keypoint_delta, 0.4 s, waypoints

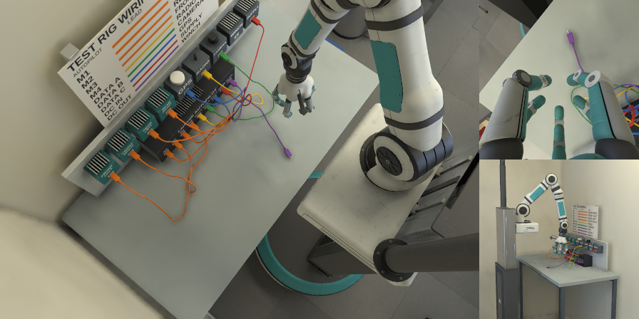R 190 1119 516, 10 99 -12, -70 16 70, 52, tips 0 -34 147, 33 -11 147, 20 28 147, -20 28 146, -32 -10 146. Base. Camera 2126, 2 96 29, 100 -2 0

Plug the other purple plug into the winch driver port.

R489529482536474479518495425t500500500i499500500m500500500r500500500l500500500 B500500500
